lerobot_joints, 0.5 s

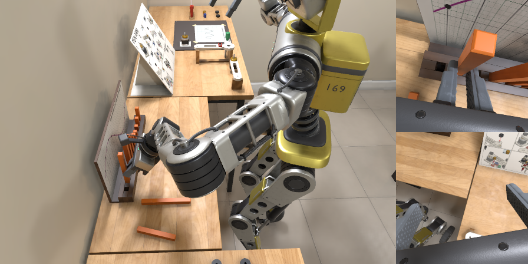R joints 41 62 12 129 -76 111 -172, 335 -279 377, 41 41 -82, 71 -70 1, 110. L joints 91 64 -123 119 -149 61 -81, 464 319 83, 58 20 -79, 32 -95 0, 13. Torso joints 442. Base. Camera 101 781 769, 21 -69 -69, -96 -29 0
{"right_j1.pos": 40.8, "right_j2.pos": 62.3, "right_j3.pos": 11.8, "right_j4.pos": 129.0, "right_j5.pos": -76.3, "right_j6.pos": 111.1, "right_j7.pos": -172.2, "right_grip.pos": 100, "left_j1.pos": 91.0, "left_j2.pos": 64.2, "left_j3.pos": -122.7, "left_j4.pos": 118.7, "left_j5.pos": -149.3, "left_j6.pos": 60.8, "left_j7.pos": -81.3, "left_grip.pos": 12, "t1.pos": 441.9, "forward.pos": 0.0, "left.pos": 0.0, "turn_left.pos": 0.0}

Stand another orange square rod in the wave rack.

{"right_j1.pos": 41.8, "right_j2.pos": 62.6, "right_j3.pos": 11.0, "right_j4.pos": 128.6, "right_j5.pos": -75.9, "right_j6.pos": 111.1, "right_j7.pos": -172.0, "right_grip.pos": 100, "left_j1.pos": 91.4, "left_j2.pos": 62.6, "left_j3.pos": -125.6, "left_j4.pos": 117.3, "left_j5.pos": -150.9, "left_j6.pos": 59.2, "left_j7.pos": -78.6, "left_grip.pos": 0, "t1.pos": 439.0, "forward.pos": 0.0, "left.pos": 0.0, "turn_left.pos": 0.0}
